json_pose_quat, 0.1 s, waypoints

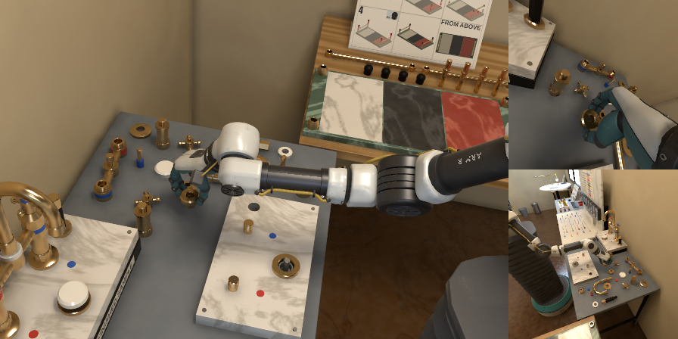R 499 -534 67, 0 0 -100, 76 -65 0, 37, tips 15 21 124, 24 73 126, 6 73 125, -10 41 57, -21 40 52. Base. Camera 504 299 938, -12 -72 -69, -99 9 8
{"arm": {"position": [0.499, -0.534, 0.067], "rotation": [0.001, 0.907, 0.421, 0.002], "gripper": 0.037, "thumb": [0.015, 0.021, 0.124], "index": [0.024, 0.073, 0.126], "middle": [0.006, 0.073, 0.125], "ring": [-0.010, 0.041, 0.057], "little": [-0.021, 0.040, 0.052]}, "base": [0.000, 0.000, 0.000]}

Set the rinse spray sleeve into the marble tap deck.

{"arm": {"position": [0.481, -0.533, 0.080], "rotation": [0.000, 0.908, 0.419, 0.001], "gripper": 0.022, "thumb": [0.016, 0.035, 0.122], "index": [0.023, 0.065, 0.124], "middle": [0.006, 0.066, 0.123]}, "base": [0.000, 0.001, 0.001]}
